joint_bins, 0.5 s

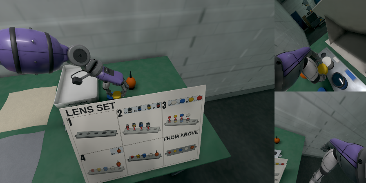R joints 21 128 31 114 114 -69 41, 411 -258 495, 0 0 -100, 100 0 0, 96, tips 15 -12 123, 21 106 124, 4 106 125, -13 107 122. L joints 116 58 -120 103 116 -34 -47, 461 178 110, 0 0 -100, -32 95 0, 34, tips 15 -22 124, 23 -71 125, 6 -70 125, -10 -43 56. Torso joints 476. Base. Head 12 50. Camera 139 16 541, 63 13 -77, 21 -98 0

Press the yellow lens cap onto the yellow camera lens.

129 128 129 127 129 127 127 255 128 128 128 128 128 128 128 128 128 128 128 128 134 184 124 143 135 108 89 50 128 128 128 128 128 128 128 128 128 128 128 128 127 128 128 128 128 128
